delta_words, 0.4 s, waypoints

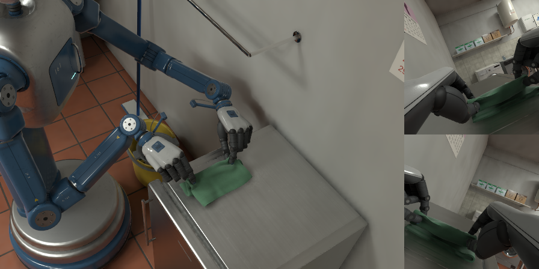R 13 1275 911, 57 76 -32, 43 -61 -67, 0, tips 16 56 174, 23 81 177, 10 64 89, -14 61 80, -31 59 72. L 162 1279 1009, 5 76 -65, -43 60 67, 0, tips 27 -57 175, 24 -79 177, 10 -64 89, -14 -61 80, -31 -59 72. Camera 2176, 3 75 66, 100 -4 0

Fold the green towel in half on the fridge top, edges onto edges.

R right 16 down 6 near 25 tipnear 2 tipright 1t507523492i504477491m500500500r500500500l501500500 L right 16 down 7 near 26 tipnear 2 tipright 1t497479491i503522491m500500500r500500500l501500500
